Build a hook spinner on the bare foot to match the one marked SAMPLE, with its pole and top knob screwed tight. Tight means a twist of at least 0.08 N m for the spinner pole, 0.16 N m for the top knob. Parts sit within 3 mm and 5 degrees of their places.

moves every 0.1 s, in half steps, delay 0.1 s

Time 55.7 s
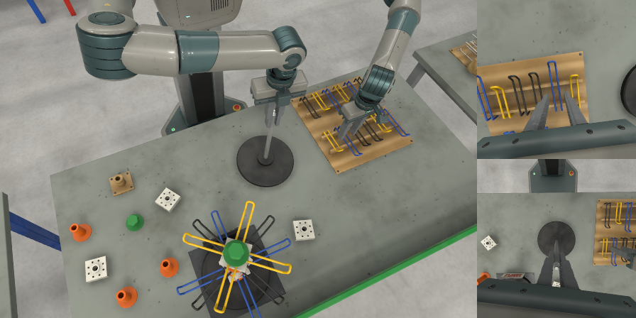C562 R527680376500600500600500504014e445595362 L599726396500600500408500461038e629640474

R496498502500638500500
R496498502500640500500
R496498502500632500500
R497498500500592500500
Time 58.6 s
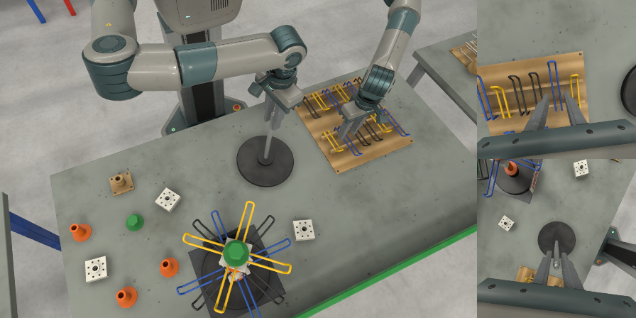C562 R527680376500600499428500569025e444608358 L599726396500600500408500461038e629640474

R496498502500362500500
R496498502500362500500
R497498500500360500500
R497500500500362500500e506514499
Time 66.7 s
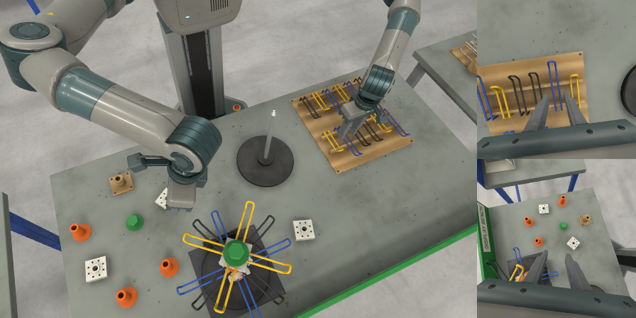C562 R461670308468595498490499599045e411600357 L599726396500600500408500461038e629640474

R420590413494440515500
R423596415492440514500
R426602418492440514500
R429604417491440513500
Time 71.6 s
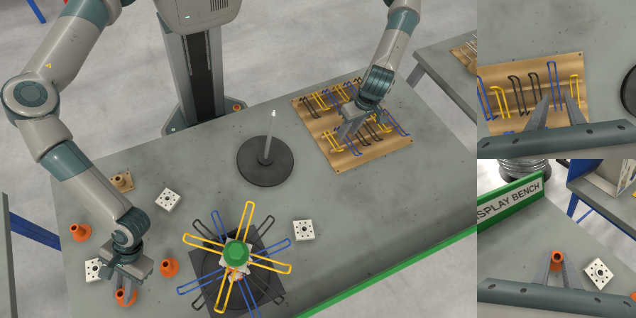C562 R426723268476584451411501546024e390629357 L599726396500600500408500461038e629640474

R555408581500488500500
R564406595502486501500
R567406602502486501500
R569408603502484501500e487440511
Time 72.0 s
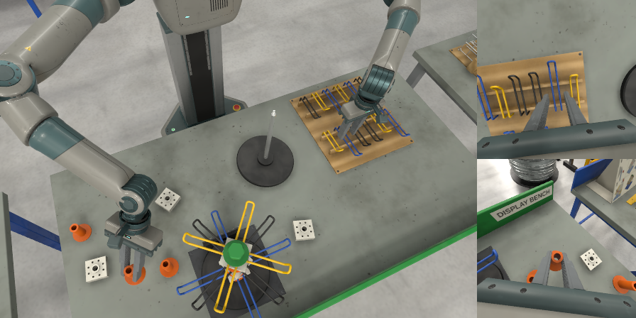C562 R436708282479584449408501538024e383618359 L599726396500600500408500461038e629640474

R570408605502484501500e496440509
R570408605502484501500e504440508
R569406606503484500500
R569406606503484500500
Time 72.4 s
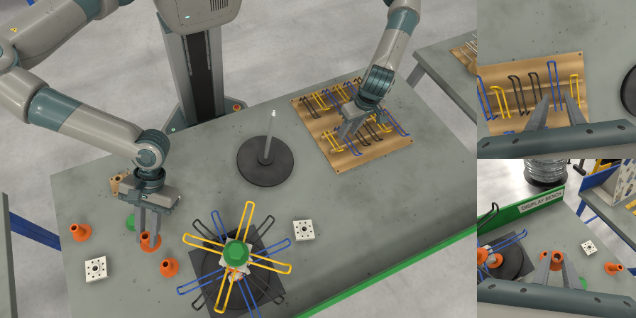C562 R448692300484584447404500529024e382608361 L599726396500600500408500461038e629640474

R570408605502484501500
R573412604502486501500
R577416602502486501500
R584422602502484501500e557442499
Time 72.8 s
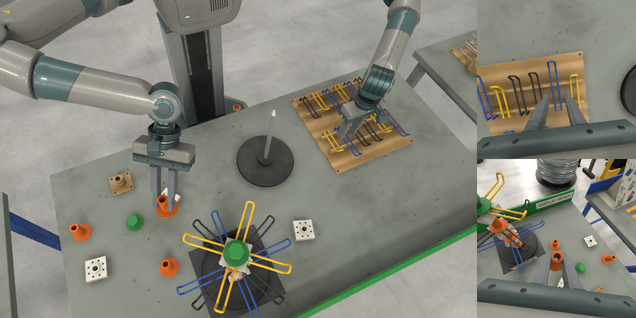C562 R461676318489584446402500520024e386599362 L599726396500600500408500461038e629640474

R590430601500484500500e567442499
R597440602500484500500e583446498
R604448599503484500500e597452498
R610456597503484500500e609458499
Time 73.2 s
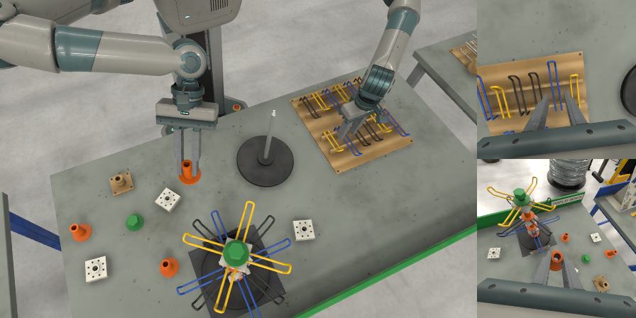C562 R477666335494584445401500511024e399589362 L599726396500600500408500461038e629640474

R614462594503484500500e616460502
R617466594500484500500e621466506
R620468594500484500500e624468513
R620470594500484500500e625472518
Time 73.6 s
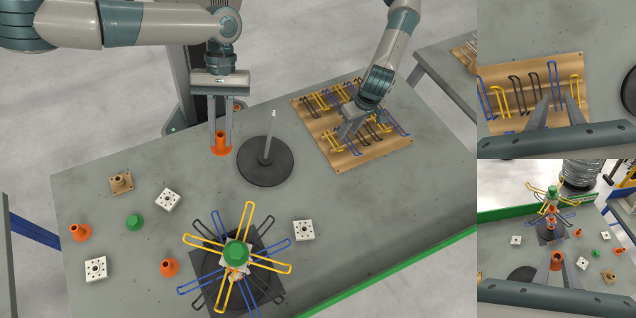C562 R497660351499584446400500501024e420581363 L599726396500600500408500461038e629640474

R620470594501484498500e623474524
R617470594501484498500e618476531
R611474589501484498500
R592484574501486498500
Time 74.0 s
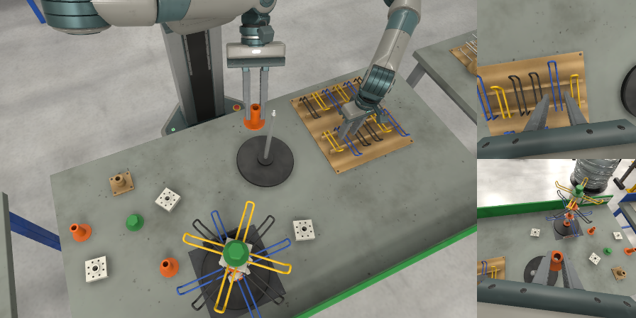C562 R518655367504584446400500492024e441576369 L599726396500600500408500461038e629640474

R568496556500488497500
R538508532
R516512516
hold
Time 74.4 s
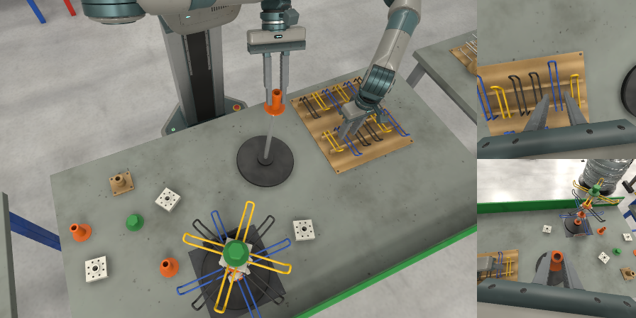C562 R528655374507584446401500487024e450577372 L599726396500600500408500461038e629640474

R499504502500500500500
hold
hold
hold
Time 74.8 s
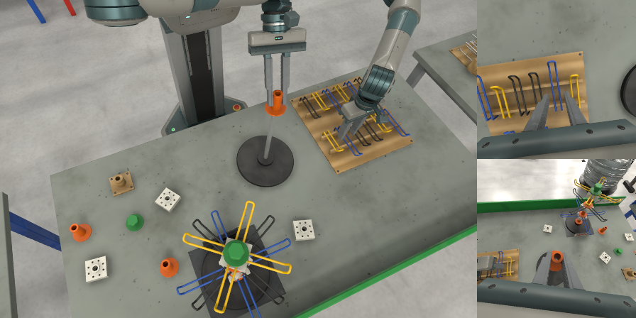C562 R528656374507584446401500487024e451577372 L599726396500600500408500461038e629640474

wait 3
R494498501
R493498500
hold
hold
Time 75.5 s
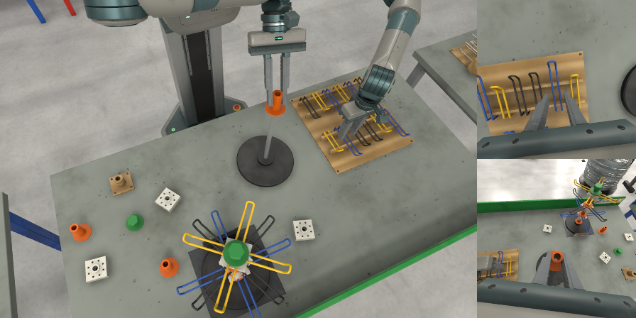C562 R528656374507584446401500487024e450577372 L599726396500600500408500461038e629640474

hold
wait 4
R497504500
R497512500499500502500
R497524500
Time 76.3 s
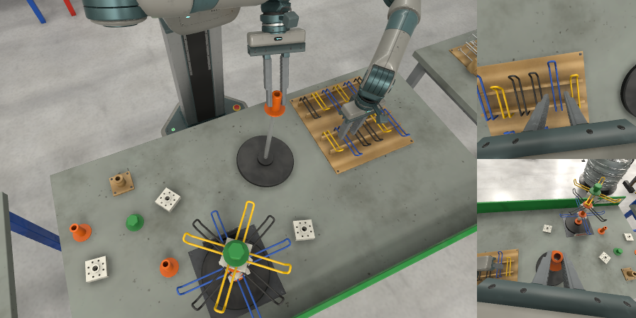C562 R528657374507584446401500487024e451578371 L599726396500600500408500461038e629640474

R497532500
R497546500
R497558500
R496578502
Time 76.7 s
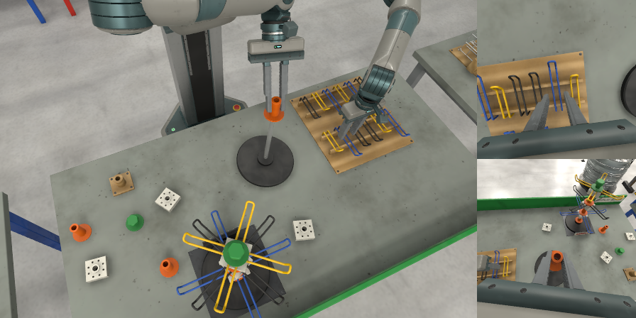C562 R528664374506584446401499487024e453582370 L599726396500600500408500461038e629640474

R496594502
R496606502e529564484
R497612500
R499612502
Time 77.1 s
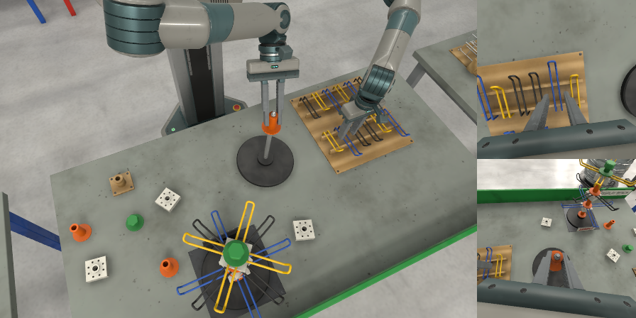C562 R528682374506584446401499487024e458592367 L599726396500600500408500461038e629640474

R496614502
R496614502
R496614502
R497612500
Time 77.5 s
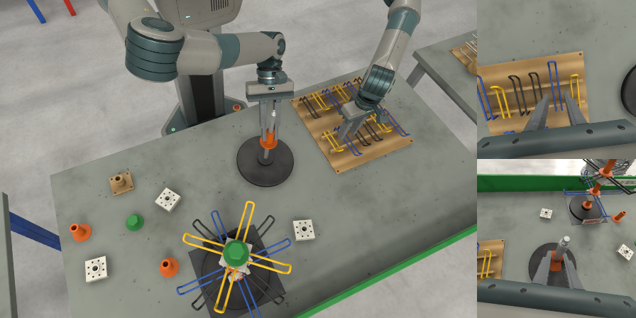C562 R528702374506584446401499487024e463607365 L599726396500600500408500461038e629640474

R497606500
R496592502
R496574502
R497550500
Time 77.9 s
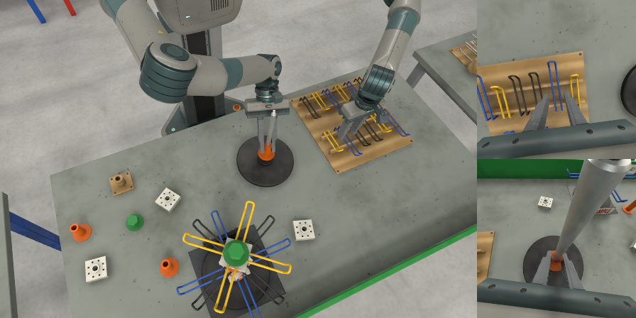C562 R527719374506584446401499487024e466620365 L599726396500600500408500461038e629640474

R497530500
hold
hold
hold
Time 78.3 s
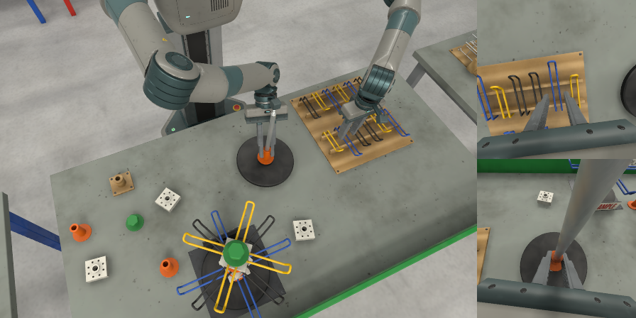C562 R527723374507584446401500487024e466623365 L599726396500600500408500461038e629640474

hold
R497500500500500500528
hold
hold
hold
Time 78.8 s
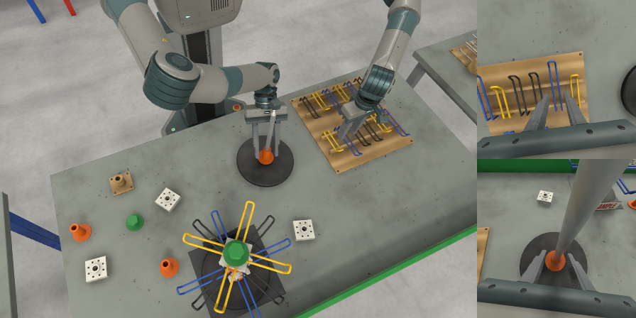C562 R527724374507584446401500487052e466623365 L599726396500600500408500461038e629640474

R498496503
R497488508
R494476515
R485458528500502500500
R470444542500508500500
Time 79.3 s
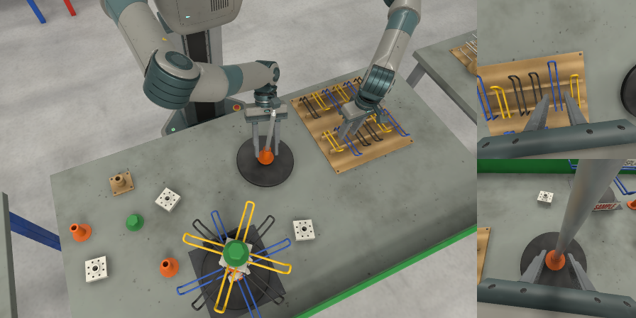C562 R527721375507584446401499487052e466620365 L599726396500600500408500461038e629640474

R442440554500516500500e499460504
R415442557500522500500
R395450547500528500500
R382458531500532500500
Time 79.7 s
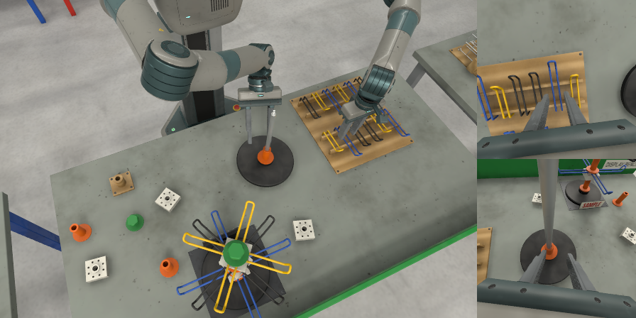C562 R517711384502584446400500496052e465614365 L599726396500600500408500461038e629640474

R375468506499536502500
R374476483499536502503
R373484458499536502500
R372490438502536501505
